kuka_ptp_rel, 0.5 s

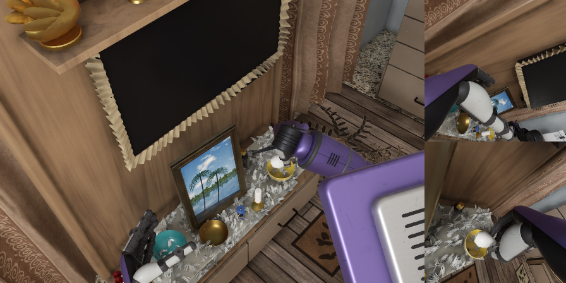R joints 47 28 -27 100 -2 -110 60, 827 -504 136, -12 -13 -98, 66 -75 2, 31, tips 26 51 218, 42 111 220, 11 106 219, -18 75 98, -39 73 89. L joints 34 39 -33 107 101 -16 48, 816 119 354, 8 -98 17, -98 -4 21, 168, tips 26 18 216, 37 -182 218, 7 -183 219, -22 -184 213, -49 -181 180. Torso joints 179. Camera 229 394 1494, 50 -42 -76, -70 -71 -7

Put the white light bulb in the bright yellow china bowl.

R: PTP_REL {A1 -0.18, A2 -0.06, A3 -0.10, A4 -0.36, A5 0.18, A6 0.47, A7 -0.48}
R: GRIP(16.6)
L: PTP_REL {A1 -0.03, A2 -0.02, A3 0.05, A4 -0.01, A5 0.05, A6 -0.03, A7 -0.06}
